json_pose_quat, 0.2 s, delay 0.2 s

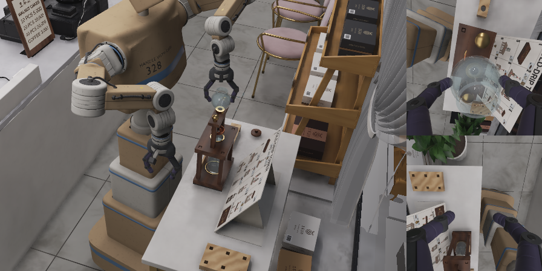R 322 -352 382, 0 0 -100, -98 -18 0, 59, tips 0 -39 146, 0 37 147. L 312 76 413, 4 2 -100, 89 45 5, 71, tips 0 46 146, 0 -41 146. Base. Camera 915 -1233 1483, -34 67 -66, 87 49 5
{"right": {"position": [0.322, -0.352, 0.382], "rotation": [0.000, 0.768, -0.641, -0.002], "gripper": 0.059, "thumb": [0.000, -0.039, 0.146], "index": [0.000, 0.037, 0.147]}, "left": {"position": [0.312, 0.076, 0.413], "rotation": [0.014, 0.525, 0.851, 0.019], "gripper": 0.071, "thumb": [0.000, 0.046, 0.146], "index": [0.000, -0.041, 0.146]}, "base": [0.000, 0.000, 0.000]}

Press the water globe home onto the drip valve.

{"right": {"gripper": 0.060}, "left": {"position": [0.313, 0.075, 0.417], "gripper": 0.056, "thumb": [0.000, 0.009, 0.137], "index": [0.000, 0.010, 0.127]}}
